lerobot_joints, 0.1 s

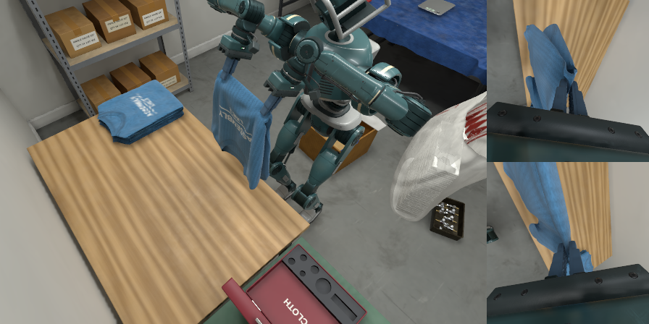R joints 127 33 -87 103 -82 96 -18, 456 -109 1243, 49 -1 -87, 87 -3 49, 7. L joints 124 37 -85 103 -80 87 -25, 466 96 1243, 48 -18 -86, 87 -2 50, 6. Torso joints 397. Base. Camera 943 566 1871, -39 -46 -80, -77 64 0
{"right_j1.pos": 127.4, "right_j2.pos": 32.9, "right_j3.pos": -87.3, "right_j4.pos": 102.5, "right_j5.pos": -82.3, "right_j6.pos": 96.1, "right_j7.pos": -18.3, "right_grip.pos": 6, "left_j1.pos": 124.4, "left_j2.pos": 36.8, "left_j3.pos": -85.2, "left_j4.pos": 102.7, "left_j5.pos": -80.2, "left_j6.pos": 87.0, "left_j7.pos": -24.6, "left_grip.pos": 5, "t1.pos": 397.5, "forward.pos": 0.0, "left.pos": 0.0, "turn_left.pos": 0.0}

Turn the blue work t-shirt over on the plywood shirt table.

{"right_j1.pos": 127.4, "right_j2.pos": 33.0, "right_j3.pos": -87.3, "right_j4.pos": 102.7, "right_j5.pos": -82.3, "right_j6.pos": 96.1, "right_j7.pos": -18.2, "right_grip.pos": 4, "left_j1.pos": 124.5, "left_j2.pos": 36.8, "left_j3.pos": -85.2, "left_j4.pos": 102.8, "left_j5.pos": -80.3, "left_j6.pos": 87.0, "left_j7.pos": -24.5, "left_grip.pos": 4, "t1.pos": 397.5, "forward.pos": -0.2, "left.pos": 10.7, "turn_left.pos": 0.0}
